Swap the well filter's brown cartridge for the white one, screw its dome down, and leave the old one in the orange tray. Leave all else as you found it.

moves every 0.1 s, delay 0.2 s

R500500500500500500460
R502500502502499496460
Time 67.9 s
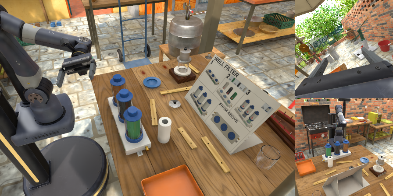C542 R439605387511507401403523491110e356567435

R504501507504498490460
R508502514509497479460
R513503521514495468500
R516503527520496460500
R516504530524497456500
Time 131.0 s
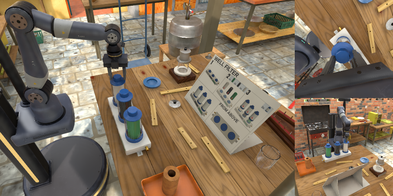C542 R466648449500600500598500520057e384568439

R500500499500471501460
R500499499501490500460
R500499500501499499460
R500499500500504499490
R500499500500523499490
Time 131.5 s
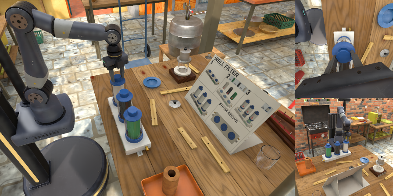C542 R465648448499600500580501561044e385568439

R500499500500543499490
R501499501500552499500
R501499501500552499500
R501499501500545499500
R502499501499535499500
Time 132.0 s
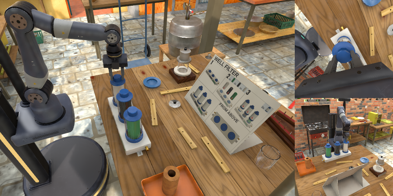C542 R465648448499600500600501493044e384568439

R502499501499527500500
R503499500500521500500
R503499500500516499500
R503500500500512499500
R503500500500510499500
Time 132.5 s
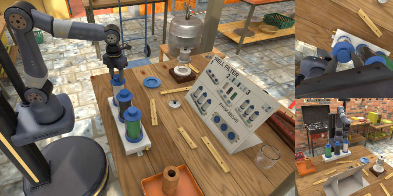C542 R465648448499600500585501448044e384568439

R503500500500510499500
R503500500500508500500
R503500500500505500500
R503500500500504499500
R504500500500505500500
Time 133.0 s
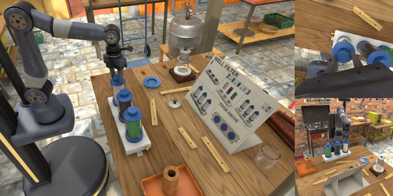C542 R465648448499600500578501437044e384568439

R504500500500505500500
R504500500500504499500
R504500500500504499500
R504500500500504499500
R504500500500504499500
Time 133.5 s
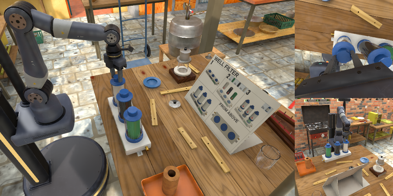C542 R465648448499600500574501432044e384568439

R504500500500505499500
R504500500500505499500
R501500500500500500500
hold
hold
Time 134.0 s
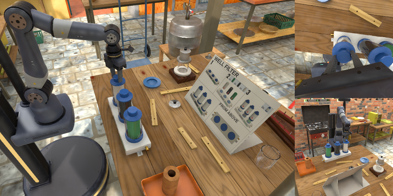C542 R465648449499600500571501430044e384568439

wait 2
R501500500500502500500
R501500500500504500519
R501500500500504500500
hold
R499500499
R499498499500501500508
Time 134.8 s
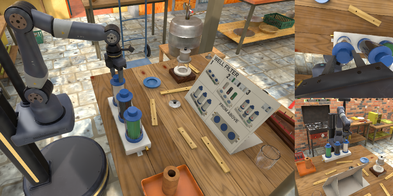C542 R465648449499600500569501428061e384568439

R499490499
R499481499
R496469499
R492460499
R484458498
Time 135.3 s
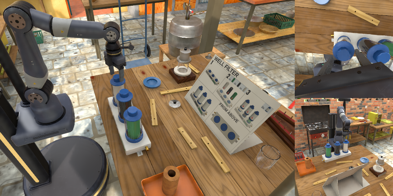C542 R464642448499600500568501427070e382567438

R477462496
R474467496
R476474496
R483483497
R489489498
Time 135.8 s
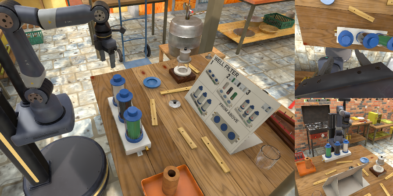C542 R454622447500600500568500427070e369566437

R495495499
hold
R500500500
hold
hold
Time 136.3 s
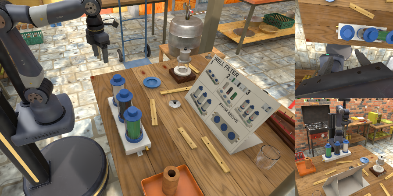C542 R450618446499600500568501427070e367566437

hold
hold
hold
hold
hold
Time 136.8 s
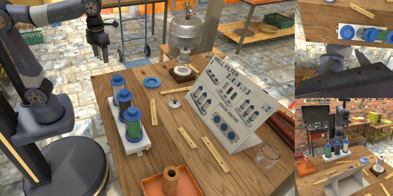C542 R450618446499600500568501427070e367566437

hold
hold
hold
hold
hold
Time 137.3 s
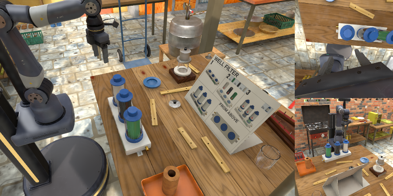C542 R450618446499600500568501427070e367566437

done
